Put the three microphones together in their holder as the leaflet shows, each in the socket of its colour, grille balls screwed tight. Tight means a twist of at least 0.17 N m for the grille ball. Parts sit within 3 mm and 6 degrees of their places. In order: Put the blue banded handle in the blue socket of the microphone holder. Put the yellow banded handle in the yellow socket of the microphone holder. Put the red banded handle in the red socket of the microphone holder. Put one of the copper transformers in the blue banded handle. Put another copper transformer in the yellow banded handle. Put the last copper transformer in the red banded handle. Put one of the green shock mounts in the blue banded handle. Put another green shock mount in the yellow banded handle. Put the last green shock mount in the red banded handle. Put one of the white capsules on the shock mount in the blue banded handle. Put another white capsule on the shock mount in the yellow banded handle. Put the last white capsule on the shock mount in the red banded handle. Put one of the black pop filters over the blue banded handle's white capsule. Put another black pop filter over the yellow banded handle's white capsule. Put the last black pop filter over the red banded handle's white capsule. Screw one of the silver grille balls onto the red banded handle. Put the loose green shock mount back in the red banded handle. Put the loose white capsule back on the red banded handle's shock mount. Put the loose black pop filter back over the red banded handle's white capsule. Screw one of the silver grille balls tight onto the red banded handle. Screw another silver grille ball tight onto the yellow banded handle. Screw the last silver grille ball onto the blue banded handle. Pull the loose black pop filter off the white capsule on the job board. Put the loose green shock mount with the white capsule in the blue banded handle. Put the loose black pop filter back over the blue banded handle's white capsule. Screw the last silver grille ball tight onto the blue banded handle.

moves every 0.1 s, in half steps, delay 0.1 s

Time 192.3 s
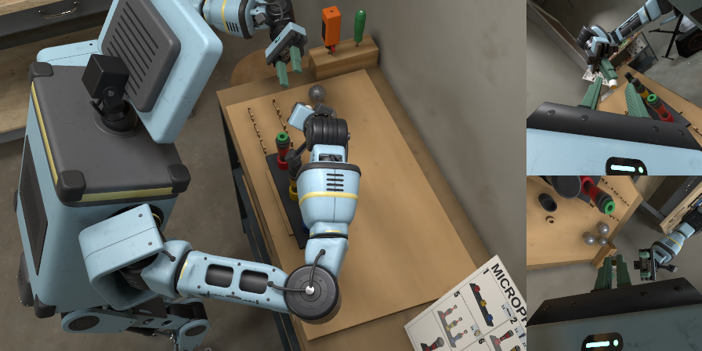C556 R505757467486559579413454519009e503745351 L497751490508500400440580495041e418759563

R480480498530482485500e492522474 L502498480
R480478498529482487500 L504498461
R483482497525486489500 L504498449
R486484496519488491500 L504498449
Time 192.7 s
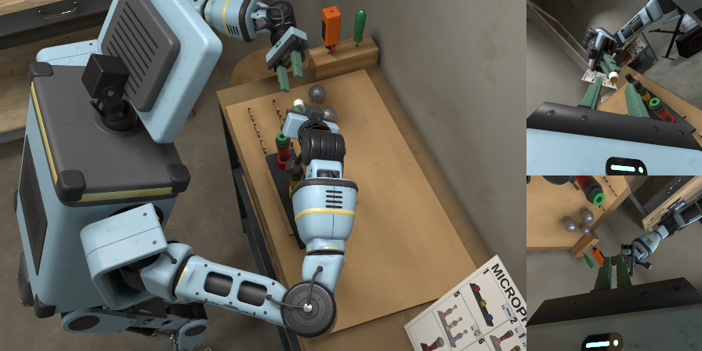C556 R501752467481544588408462499009e501751346 L497751483508500400440580495041e420760561

R489490498513492494500 L502498464
R496496500508496498500 L502498480
R497498501
R500500500501498498500 L500500496
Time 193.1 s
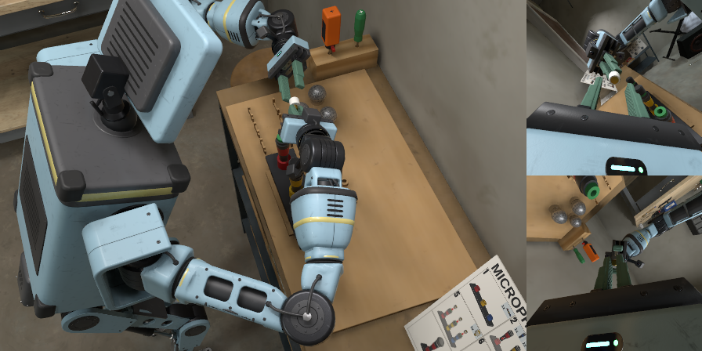C556 R499751466479538590407465493009e501753345 L498751477508500400440580495041e422760560

R500500500
R500500500500500500500
hold
hold
L499500486
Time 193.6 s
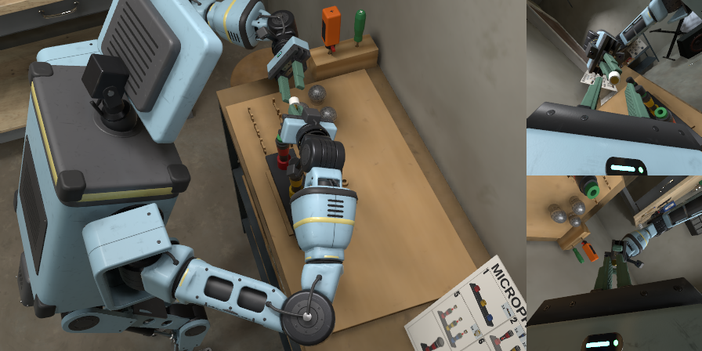C556 R499751466479538590406466492009e501754345 L498751477508500400440580495041e422760560

L501500470
L502500464
L503500471e511496493
L500500484e504496498
